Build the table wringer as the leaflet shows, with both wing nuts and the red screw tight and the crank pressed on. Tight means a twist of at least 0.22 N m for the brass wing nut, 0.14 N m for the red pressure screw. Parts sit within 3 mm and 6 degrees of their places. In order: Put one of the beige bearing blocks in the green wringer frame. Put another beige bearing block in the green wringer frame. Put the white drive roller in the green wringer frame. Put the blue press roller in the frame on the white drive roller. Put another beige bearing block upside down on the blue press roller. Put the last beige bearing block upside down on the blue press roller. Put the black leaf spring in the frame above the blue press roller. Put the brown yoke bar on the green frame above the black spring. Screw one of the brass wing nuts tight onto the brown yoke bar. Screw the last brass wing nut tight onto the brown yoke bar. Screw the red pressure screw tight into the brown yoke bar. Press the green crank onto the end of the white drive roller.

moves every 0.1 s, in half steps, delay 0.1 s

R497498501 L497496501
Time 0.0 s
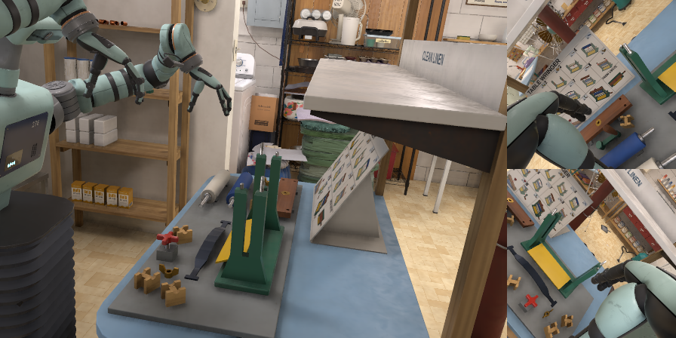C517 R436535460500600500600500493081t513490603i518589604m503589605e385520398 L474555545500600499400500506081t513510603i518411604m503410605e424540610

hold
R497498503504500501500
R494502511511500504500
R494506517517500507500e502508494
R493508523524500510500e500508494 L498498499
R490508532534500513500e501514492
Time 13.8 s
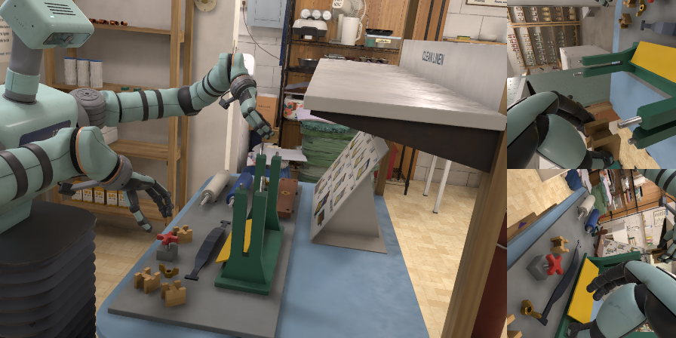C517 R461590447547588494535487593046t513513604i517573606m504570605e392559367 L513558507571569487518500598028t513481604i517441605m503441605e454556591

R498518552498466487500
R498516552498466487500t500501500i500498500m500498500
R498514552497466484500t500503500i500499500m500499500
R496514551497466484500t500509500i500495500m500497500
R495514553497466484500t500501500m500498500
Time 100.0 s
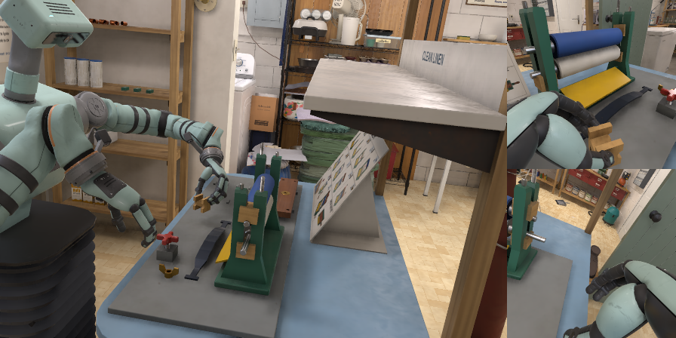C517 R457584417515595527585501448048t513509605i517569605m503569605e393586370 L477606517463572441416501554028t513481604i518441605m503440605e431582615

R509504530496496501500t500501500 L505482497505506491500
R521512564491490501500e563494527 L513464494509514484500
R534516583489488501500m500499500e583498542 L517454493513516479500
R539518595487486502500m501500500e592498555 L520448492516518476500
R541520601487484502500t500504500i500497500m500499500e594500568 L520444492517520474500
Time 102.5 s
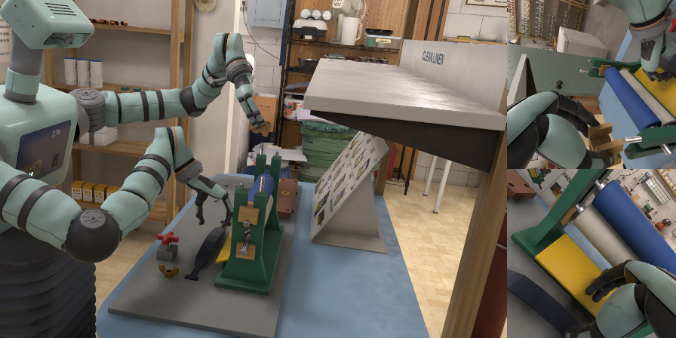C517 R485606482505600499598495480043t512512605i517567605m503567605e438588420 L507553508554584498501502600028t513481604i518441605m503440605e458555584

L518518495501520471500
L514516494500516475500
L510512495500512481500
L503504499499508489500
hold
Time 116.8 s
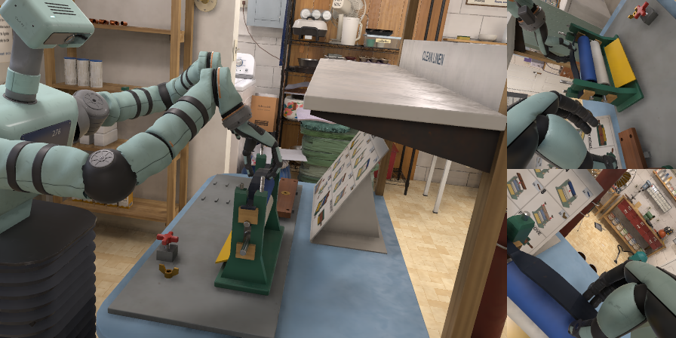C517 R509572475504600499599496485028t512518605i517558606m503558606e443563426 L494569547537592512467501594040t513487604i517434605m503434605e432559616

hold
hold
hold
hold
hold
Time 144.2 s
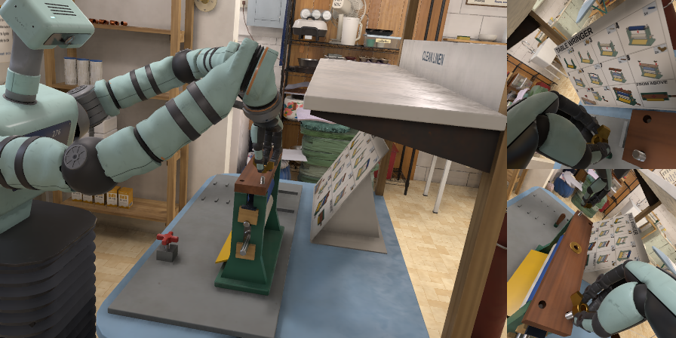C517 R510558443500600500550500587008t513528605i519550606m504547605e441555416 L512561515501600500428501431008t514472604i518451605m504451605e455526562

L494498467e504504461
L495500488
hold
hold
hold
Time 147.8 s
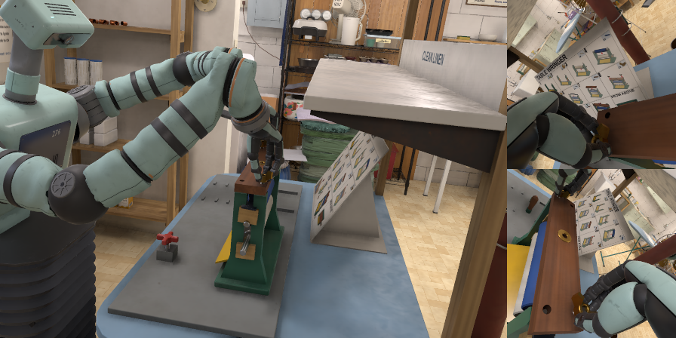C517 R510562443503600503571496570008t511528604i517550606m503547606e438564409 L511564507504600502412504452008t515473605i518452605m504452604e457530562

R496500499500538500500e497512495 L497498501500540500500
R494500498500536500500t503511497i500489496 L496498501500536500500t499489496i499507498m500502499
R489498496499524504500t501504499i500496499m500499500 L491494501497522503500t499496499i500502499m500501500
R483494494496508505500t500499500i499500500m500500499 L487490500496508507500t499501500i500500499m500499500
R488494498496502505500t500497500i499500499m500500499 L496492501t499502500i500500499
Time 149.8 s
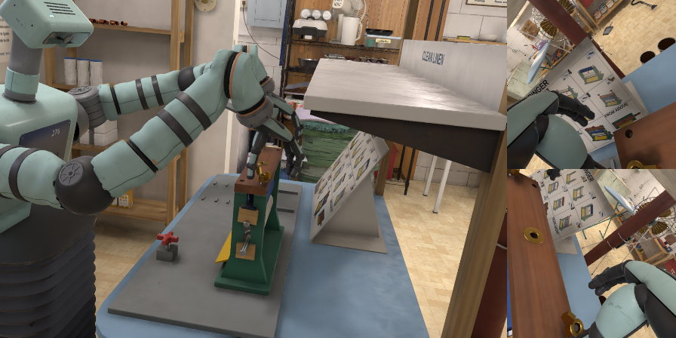C517 R514562446501600500590499544070t513497604i517579606m503580605e440562412 L522563513500600499401500484073t512505604i518420606m503420605e459539570

R496496511 L514498477t501493501
R493496521 L507496473
R500498525 L495498471501502498500t503495501
R510498522 L485498474t504497501
R516496516 L478498478
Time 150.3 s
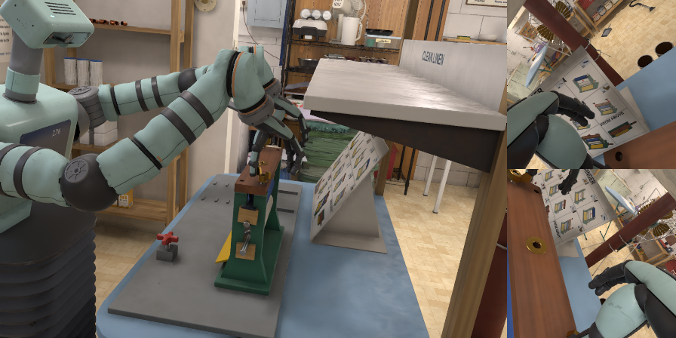C517 R515562451501600500590500544069t513498604i517579606m503580605e440562414 L524563507501600500401501485065t510498605i518420606m503420605e460540563

R520496511 L471498484t505501500
R523498501t500503501 L468498494t504503500
R523496495t500504501 L472498503500502500500t503505500
R519496485t499505501 L475498511t502507499
R514498477501498498500t498506501 L479498519t500507499
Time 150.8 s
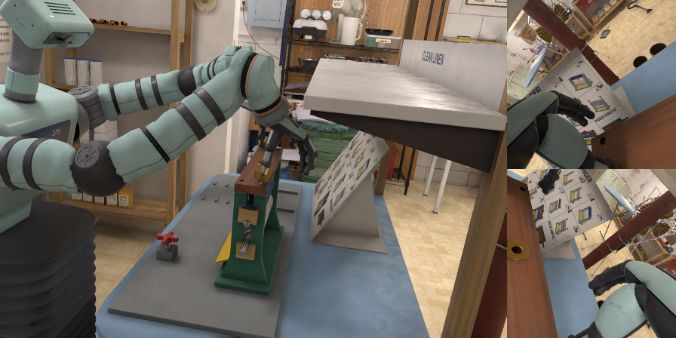C517 R522562451500600500590500544072t515496604i517579606m503580605e442557420 L518563505501600500401501486064t516497606i518420606m503420605e460539565

R503498472t497506501 L488496525t498506499
R493498470t495504500 L498496527500502500500t496505499
R483498474t494501500 L507496523t495504499
R475498479t494499499 L515496519t494502499
R471498486t495496499 L520494515t493500499
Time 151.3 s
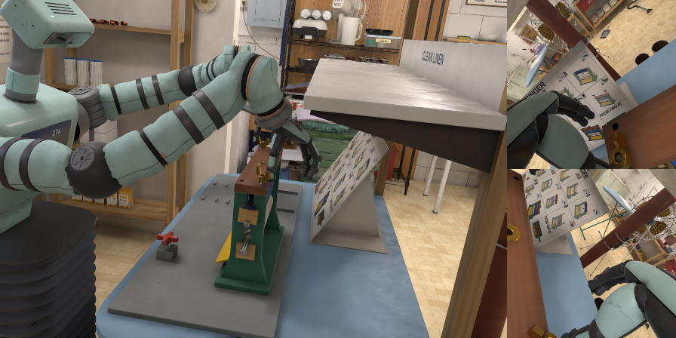C517 R521562445501600500590499544063t513504605i517579606m503580605e441557418 L518563511501600499401501486072t517505604i518420606m503420605e458539571

R466498493t497495499 L525494508500502500500t493498500
R467498504t499493499 L523496499t494497500
R472498514t501493499 L520498490t497496501
R480498523t503494499 L517496480t499495501
R489498528t504495500 L509496473500502500500t502494501
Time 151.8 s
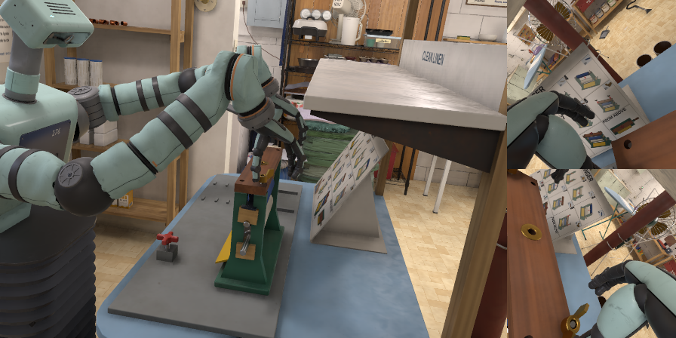C517 R514562445501600500590499544067t508500604i517579606m503580605e439562412 L524563511500600499401500487073t508506603i518420606m503420605e460540568

R497498528t505496500 L497498472t504494501
R505496525t506498500 L488498473t506495501
R513496519500498500500 L480498477t507496501
R518496514t505503501 L473498485t507499501
R523496507t504504501 L468498494500502500500t507502501
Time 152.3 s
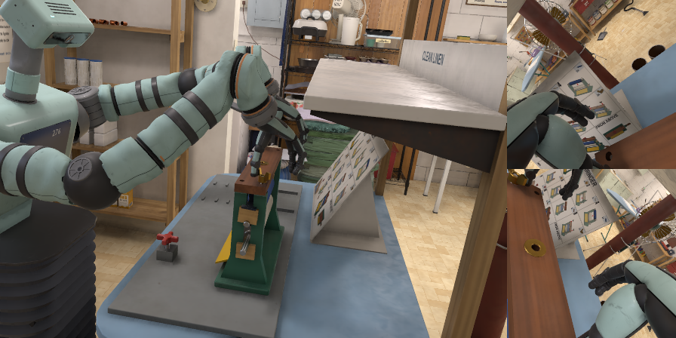C517 R517563452501600500589499545073t513494604i517579606m503580605e441561416 L523563504500600499401500488064t510496605i518420606m503420605e460540563

R523496499t502505501 L470498503t505504500
R520496490t501507501 L475498513t503506500
R514498482t499507501 L481498521500500500500t500506499
R504498476t496507501 L487498515t498507499
R496496473t494506501 Lt496506499
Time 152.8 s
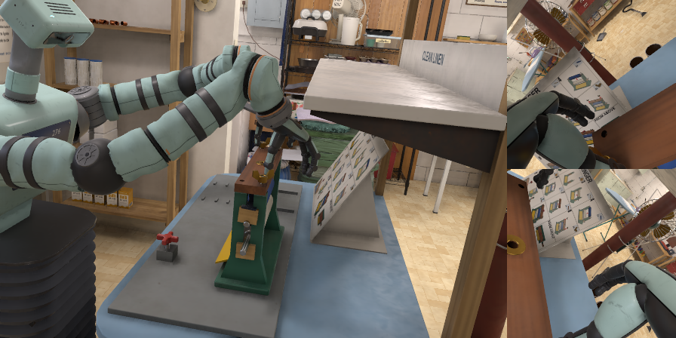C517 R522562449501600500589499545070t519497604i517579606m503580605e442557421 L517563507501600499401501489066t518499605i518420606m503420605e459539568

R496496480t493504501 Lt495505499
Rt491500500 Lt495504499
R495498496t492498500 Lt495503499
Rt493497499 Lt495502499
Rt495496499 Lt495501499
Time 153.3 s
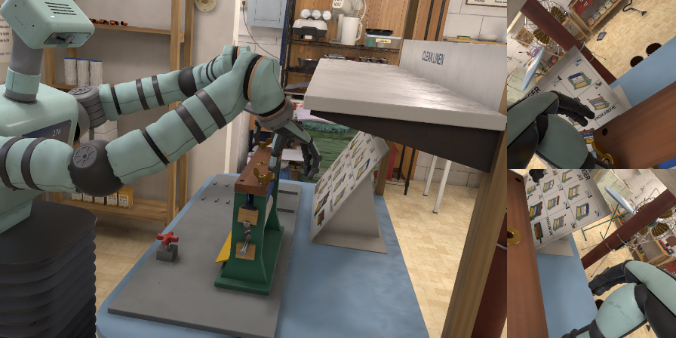C517 R523562447501600500589499545064t513504605i517579606m503580605e442557419 L517563507500600500401500489070t515503604i518420606m503420605e459539569

Rt496495499 Lt495501499
R494496498t497495499 Lt495500499
Rt498494499
Rt499495498 Lt496500500
Rt500494498
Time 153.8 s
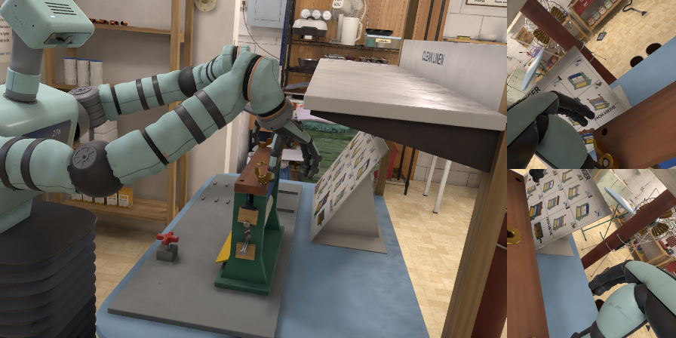C517 R522562446501600500589499545066t510501605i517579606m503580605e442557419 L517563507500600500401500489070t512503604i518420606m503420605e459539569

Lt497499500
Rt501495499 Lt497499500
Rt501495499 Lt497499500
Lt498499500
Rt502495500
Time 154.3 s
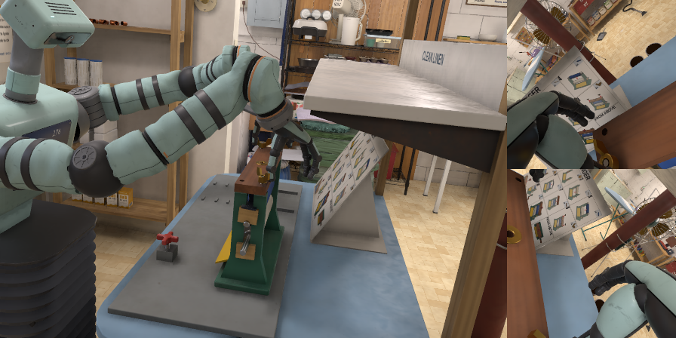C517 R522563446501600500589499545068t510499604i517579606m503580605e442557419 L517563507500600500401500489070t512503604i518420606m503420605e459539569

Lt498498501
Rt503496500
R490496497 L496496507
R485496489 L496498520500502500500t498498500
R477496486 L502498528t498498500
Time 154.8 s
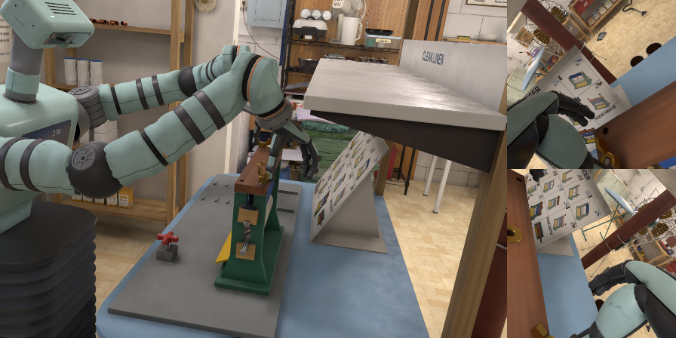C517 R522562446501600500589499545069t512499605i517579606m503580605e442557418 L516563507500600500401500489070t512502605i518420606m503420605e459539569

R472498489t501495499 L508498526
R468498496 L515496518500502500500t498498500
R467498506 L522496509
R474496515 L525498502t498497500
R482496524t502498499 L525498495t499496500
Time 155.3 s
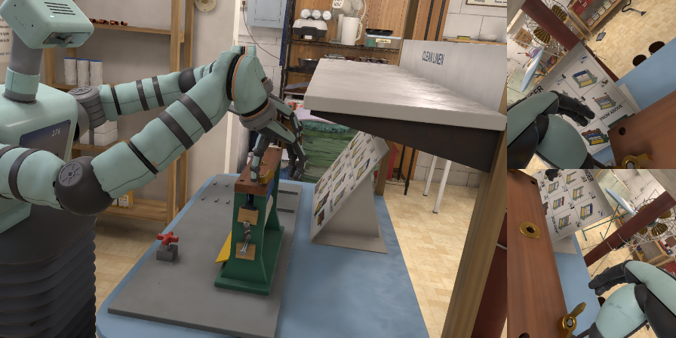C517 R515562444501600500589499545071t512496604i517579606m503580605e440562412 L521563512500600500400500491071t512503604i518420606m503420605e459540571

R490496530499498502500t502500500 L521498488499502497500t500495500
R503498530t502503500 L513498479
R513498525 L506496475500502500500t502496500
R518498516t499503501 L495496471t503497501
R520498509t498502501 L483496474t504498501
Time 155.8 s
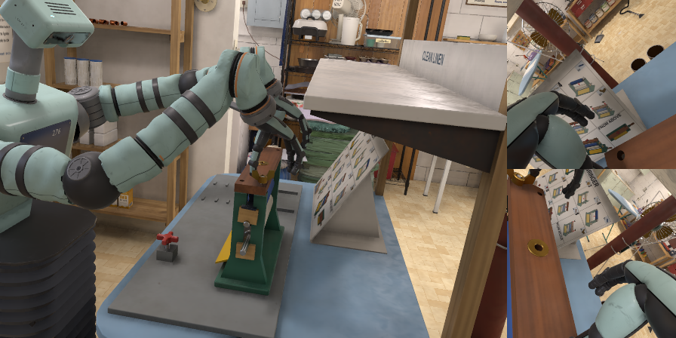C517 R516563452500600500589500546071t514496604i517579606m503580605e441561415 L525563508500600499400500493067t509500604i518420606m503420605e460541565

R520498502 L473496479t505499501
R521498494501500498500 L471496486501500498500t506501500
R518498485t500501500 L470496495t506503500
R509498478 L469496505500502500500t505505500
R498496472 L470496515t502507499
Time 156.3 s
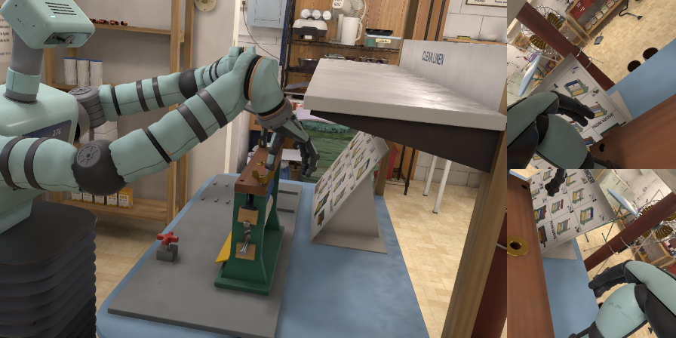C517 R522563450500600500589500546069t515498605i517579606m503580605e442557421 L519563504501600499400501493063t515495605i518420606m503420605e460540565

R491496470 L478496522t500507499
R484496472t494499500 L491494527t497507499
R476496477500498500500t493495499 L502494528500502500500t496506499
R469496484t492491499 L509496524t494504499
R468496494t495490498 L515496518t493502500
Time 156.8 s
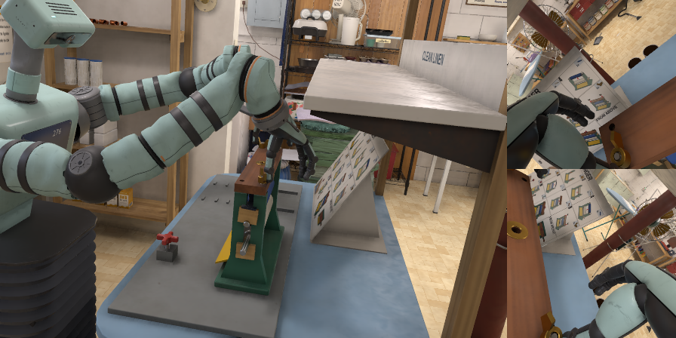C517 R520563444501600500589499546062t512505605i517579606m503580605e441559416 L517563510501600499400501494072t518504604i518420606m503420605e459540572

R467498504t498490498 L521496513500502500500t493499500
R472498514 L523496505t494497500
R482498524t503495499 L525496495t495494501
R491496529t504498500 L521498486500502500500t497494501
R501498530t505501501 L516498478t499493501
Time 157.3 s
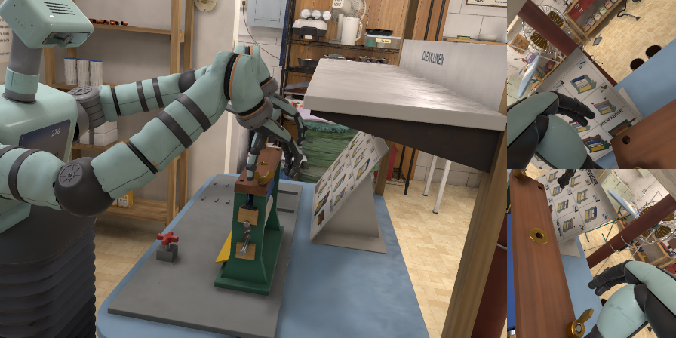C517 R513563447501600500588499547074t508493603i517579606m503580605e440562412 L524563511500600499400500495074t509506603i518420606m503420605e459542570

R512498527t504503501 L506498475t502493501
R517498518t502504501 L494500473t504493501
R520498511t500504501 L483498474t505495501
R523496501 L476498476500502500500t506496501
R523498493501498498500t500502500 L472498483t507499501
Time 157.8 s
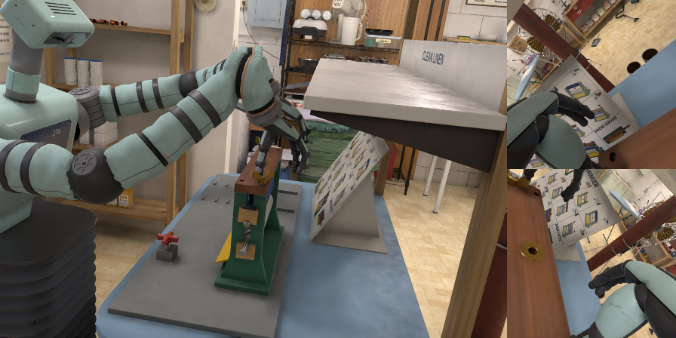C517 R519563453500600500588500547070t513497604i517579606m503580605e442560418 L524563505500600499400500496065t508497604i518420606m503420605e461541564

R519498485 L469498492t507502501
R509498478 L468498502t506505500
R501496471t498501500 L470496514500502500500t504507500
R491498468t496501500 L479496520t501508499
R484498472t494500500 L492496525t498508499
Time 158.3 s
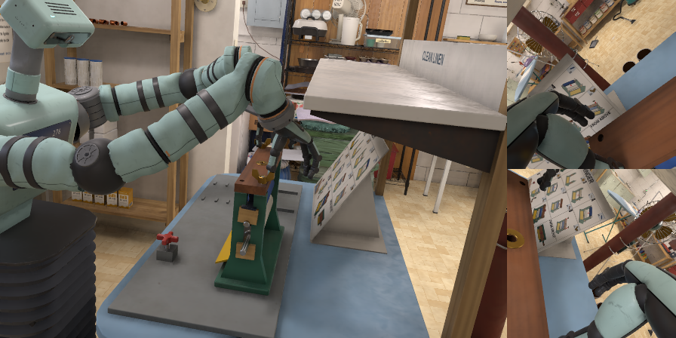C517 R523563448501600500588499547067t517500605i517579606m503580605e442557420 L517564506501600499400501498064t518497606i518420606m503420605e460541568

R476498477t494497500 L498498520t496507499
R471498486 Lt494506499
R468496494t497495499 L497496503t493503499
R467496504e499520491 Lt493501499
R472496516t501495499 Lt493500499
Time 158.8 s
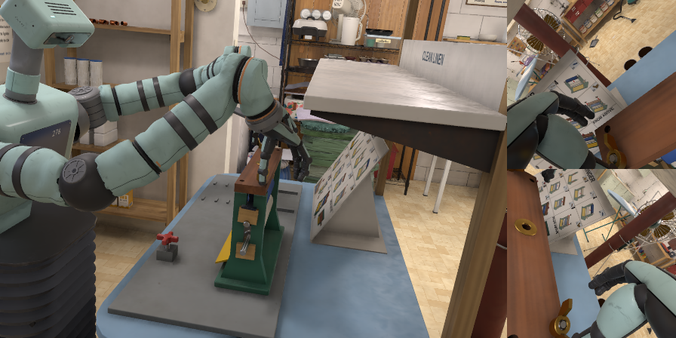C517 R517563444501600500588499548067t509500605i517579606m503580605e440561413 L517564508500600499400500498072t516505604i518420606m503420605e459541572

R481498525t503496499 Lt494499499
R488496524 Lt495498499
R493496515t505498500
Rt505499500 Lt496498500
Rt506500501 Lt497498501
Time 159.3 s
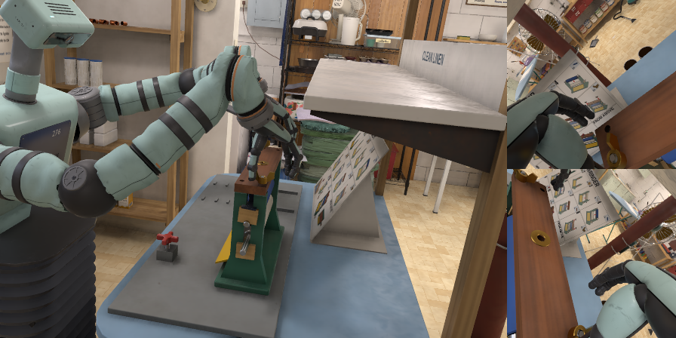C517 R514563448501600500588499548071t510496604i517579606m503580605e440564413 L517564509500600499400500498071t512504603i518420606m503420605e459541572

Lt497497501
Rt505502501
Lt498496500
Rt504503500
Rt503503500
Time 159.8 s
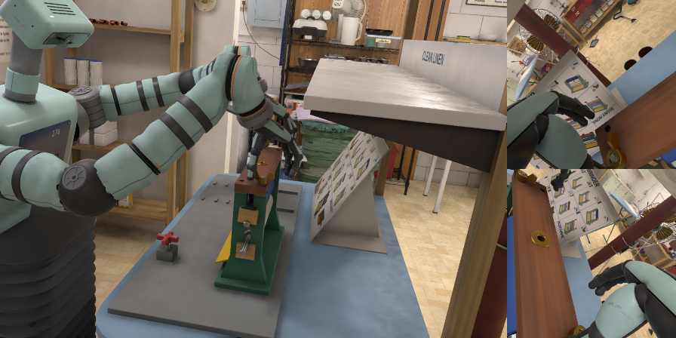C517 R514563448501600500588499548071t513496604i517579606m503580605e440563413 L517564509500600499400500498070t511502604i518420606m503420605e459541572

hold
Rt502503500 Lt499497501
hold
R494498500500498500500t499502501i500496500m500495500 L493498502t501497501i499504500m500505500
R487498494500494500500 L485500500t501499500
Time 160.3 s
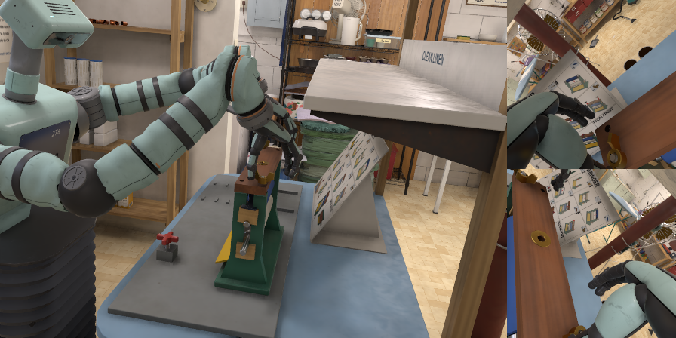C517 R514563448501600500588499548069t514498604i517579606m503580605e440564413 L517564509500600499400500498070t511502604i518420606m503420605e459541572

R482498490500492500500t499501500i500492500m500491500 L482500498i500508500m500510500
R481498488500492500500t499499500i500491500m500495500 L480498498i500510500m500505500
R481498488500492500500i500490500m500492500 L478498497i500510500m500508500
R480500489500492500500t499500500m500496500 L478500497500498500500i500510500
R486500491t500509501i500499500 L482500498i500505500m500505500
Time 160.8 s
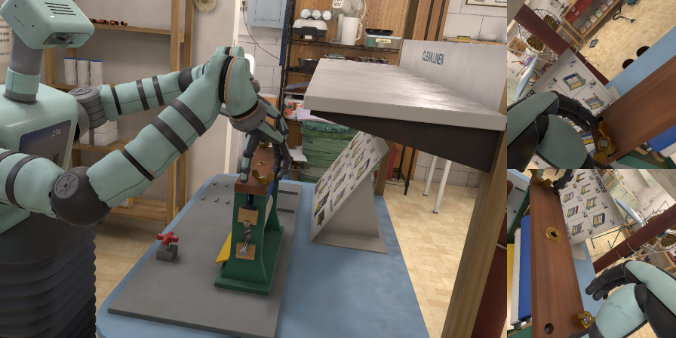C517 R510564445501600500584499554057t513498605i517567606m504569605e439566410 L512564508501600499400501498056t512501604i518433606m504431605e458540574

R493496496t500501500i500498500m500498500 Li500506500m500505500
R496496499t500503500i500494500m500495500 Li500506500m500505500
Rt500501499m500495500 Li500507500m500505500
Ri500494500m500495500 Li500507500m500505500
Rt500503500i500493500m500495500 Li500507499m500505500
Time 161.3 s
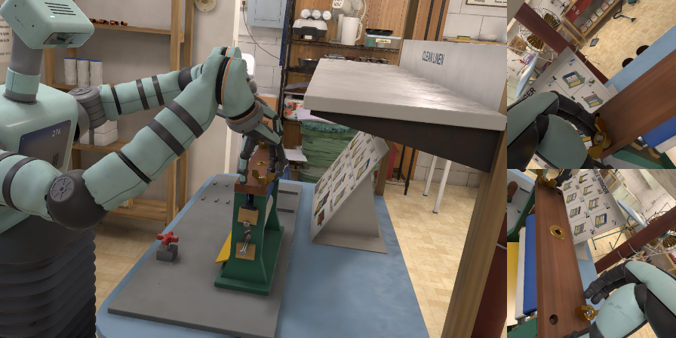C517 R509564444501600500583499555046t513503605i517560606m504563605e438566408 L511565508500600499400500497048t512501604i518443606m504439605e458540574

Rt500505500i500494500m500495500 Li500507499m500505500
Rt500506500i501493500m500495500 Li500506500m500505500
Rt500505500i501493500m500495500 Li500501500m500505500
Rt500506500i500493500m500495500 Li500499500m500505500
Rt500506500i500493500m500495500 Lm500505500
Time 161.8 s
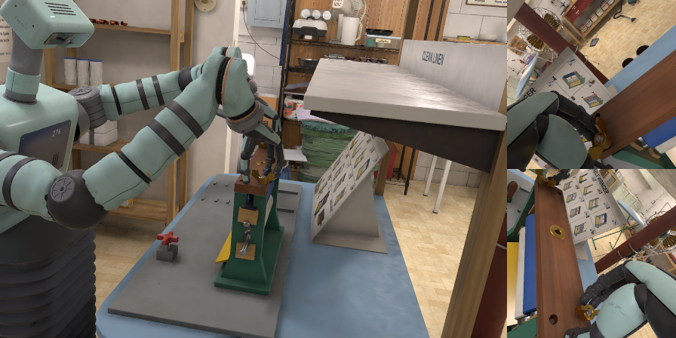C517 R509564444501600500583499555031t513510605i518550606m504556605e438566408 L511565508500600499400500497041t513501604i518448606m504446605e458540574

Rt500506500i500493500m500494500 Lm500505500
Rt500506500i500494499m500499500 Lm500505500
Rt500506500i500497499m500500499 Lm500505500
Rt500507500 Lm500505499
Rt500507500 Lt500498500i500503499m500501499
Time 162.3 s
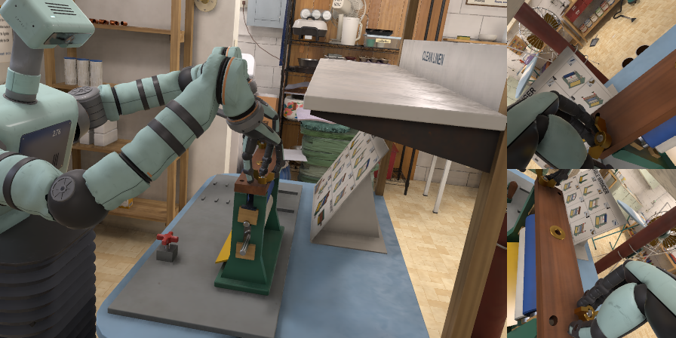C517 R509564445501600500583499555018t513518605i518544606m503553606e438566408 L511565508500600499400500497038t513501604i518447606m504454606e458540574

Rt500507500 Lt500490501i500507498m500501499
Rt500506500 Lt501480500i499513496m500504498
Rt500506500 Lt502472497i499517493m500507496
Rt500506500 Lt501477497i499517493
Rt500508497i499493497m500497499 Lt501479494i499521493m501511498
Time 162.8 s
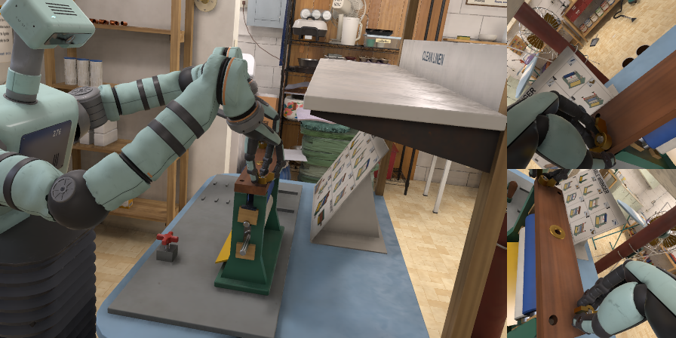C517 R509564444501600500583499555010t513526605i518545606m504553605e438566408 L511565508500600499400500497010t514478604i518452605m504460602e458540574

Rt501516494i498488495m500495498 Li497524492m501510499
Rt503524489i498482491m500492497 Lt501485494i497527489
Rt504525489i498482491m500492497 Lt502484494m501504499
R498496499500514500500i499482491m501491497 L494498500500516500500i496527487
R498496499500540500500t504524489i499487494m501491496 L494498498500542500500m500502499
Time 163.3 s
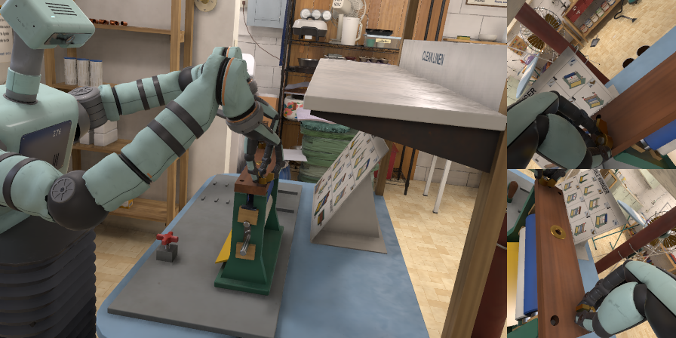C517 R509564445501600500584499554003t512530604i517539604m503552605e438567408 L511565508501600499400501499003t514476603i519454607m504468603e458540574

R500494500500566500500i499488494 L494498498500566500500t501483494m500501499
R501494498500586500500 L494498500501586503500
R499496497500596500500e509474518 L494498500501598503500
R499494497500600500500 L494498500500602500500e510556495
R497494495500602500500 L493498502500602500500
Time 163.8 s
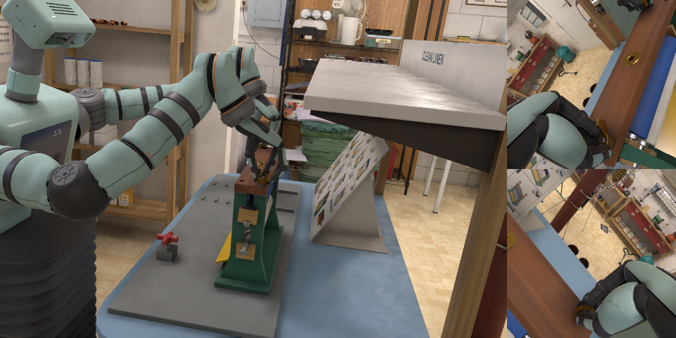C517 R509564445500600500599500484003t512530604i517539604m504552605e438562408 L512565507499600500425500566003t516476603i519454607m504468602e458550580

R497494495498602499500 L493498502500600500500
R497494495498590499500e509432549 L494498504500590500500
R496494494498568499500e502432540 L494498504500570500500
R494494494498556499500e497438541 L494498506501556498500t497484495m500502499
R494494494500552500500e497450547 L494498506501552498500
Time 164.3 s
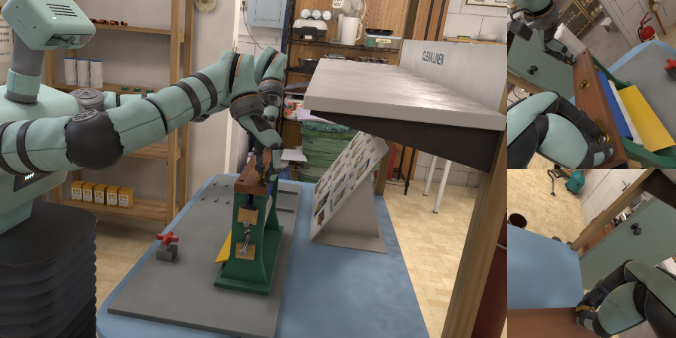C517 R510564445500600500562500421003t512530604i517539604m504552605e440545419 L511565507499600499490500600002t518476603i518453607m504469602e462556570

R493494496500550500500e499462556 L496498507502552501500
R491496495498550499500e502470566 L493498508503552499500t493485495
R490496497499548497500e501478568 L493498508501542498500
R490494497499540497500e503494564 L495498509501528498500
R490494499500526500500e504506552 L494498511503516499500t490485495
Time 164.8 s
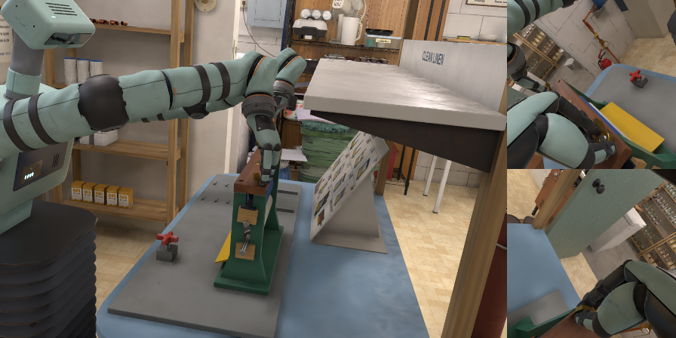C517 R510564444500600500515500401003t512529604i517539604m504551604e439533434 L511565506498600499536501593001t521476603i518453607m504471601e463551558

R490494499500512500500
L494498511501504498500t488485495
hold
Lt486485494
R488492505t502513495i500494497m500496498 L494498511501494498500t495493498i499514495
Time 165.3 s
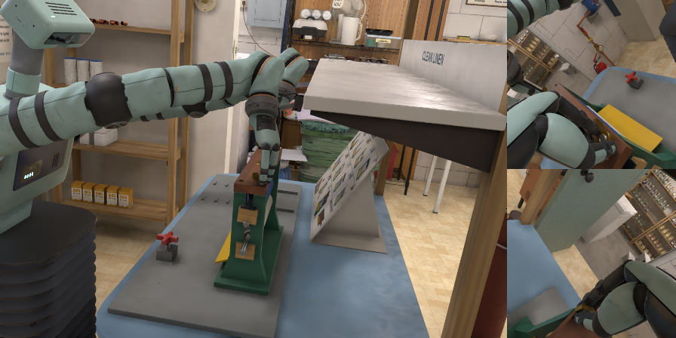C517 R510564444500600500506500400003t512529604i517539604m504551604e439533440 L511565506499600500540501592001t522476603i518453607m504471601e463549555

R484488512t501500500i500499500m500499500 L494498511501480498500t501500500i500499500
R484488512t500499500i500501500m500501500 L494498511501474498500t500501500m500499500
R486490504t499497500i499500499m500500499 L493498510500476500500t500502500i499499500m500498500
R487492494t499498500i499497498m500498498e500496500 L494500506500482500500t500503500i499500500m500497501
R489492488t499498500i499498498 Lt500504500i499500499m500496500
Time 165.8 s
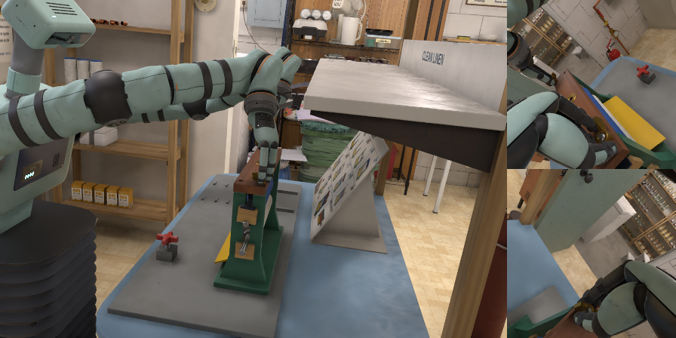C517 R510563445500600500506500400009t513528604i518544605m503555605e439532440 L511564507499600500521500598006t522477603i518448608m504469601e463552562

R488492484t500494500i499505499m500504499 Lt497508501i499492498m501483504
R489494482t500488500i500518500m500512501 Lt494512501i500485497m500475505
R491494482t500494500i500517500m500507501 Lt493510501i500485495m500475503
R493498481t499492500i499516500m500508501 L494498498t494505501i501487496m499481501
R495500482t499488499i500512500m500510500 Lt496500501i500498500
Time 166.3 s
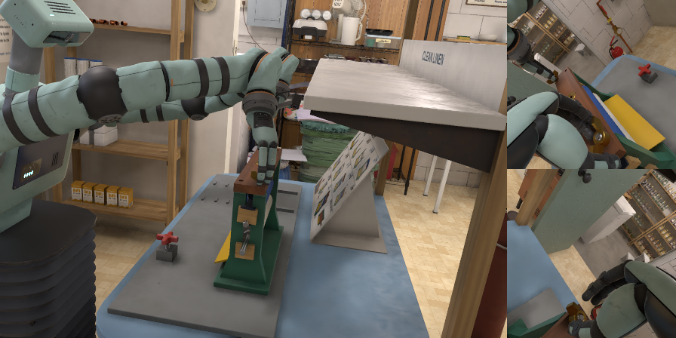C517 R509563441500600500506500400031t513516604i518558604m503562605e438531437 L511565508499600500519500598038t516489604i517434604m504443605e463553563

R497500484t499484499i500514501m500515500 Lt498497500i500503502m499496500
R500500487t499480498i500516501m500518500 Lt499496500i500505502
R507498492t499486499m500512500 Li500504501
R508496496t500497500m500505500 Lt500498500
R500498500t500504501m500499500
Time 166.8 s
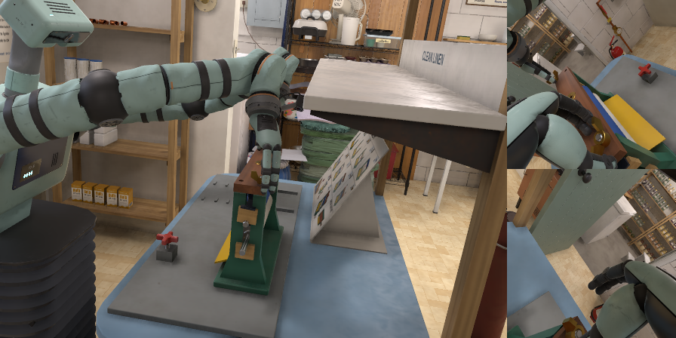C517 R510563438500600500506500400073t512494603i517578606m503582605e439532437 L511565507499600500519500598038t513486605i518435605m503437605e463553563

Rm500497500
Rm500498500
hold
hold
hold
R490498497
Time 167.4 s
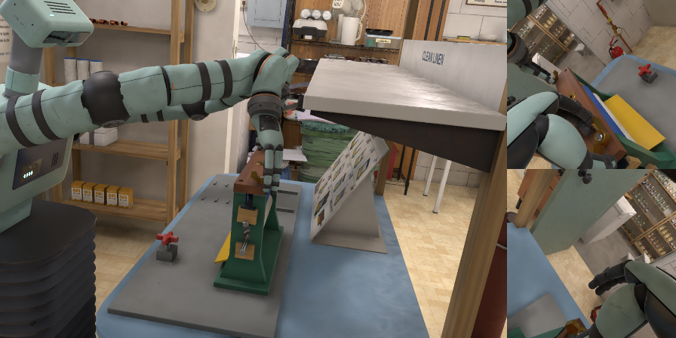C517 R511563438500600500506500400069t512498604i517579605m503580605e439533438 L511565507499600500519500598037t513486605i517436605m503437605e463553563

hold
hold
hold
R499496502500484500500
R506496502500468500500
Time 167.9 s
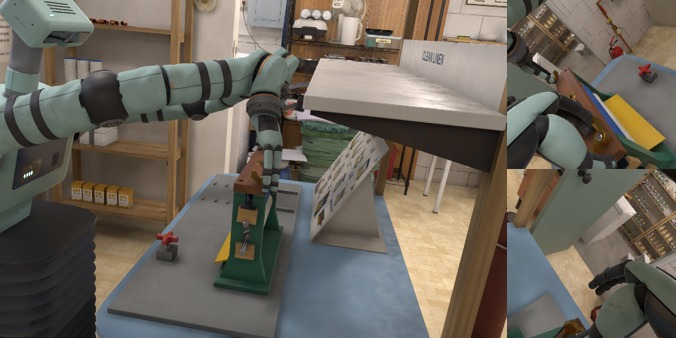C517 R511563438500600500506500400069t512498604i517579605m503580605e439532437 L511565507499600500519500598037t513486605i517436605m503437605e463553563

R508496501501464498500
R509496499501464498500
R508498501500462500500
R510498503500462500500
R510496503501464498500
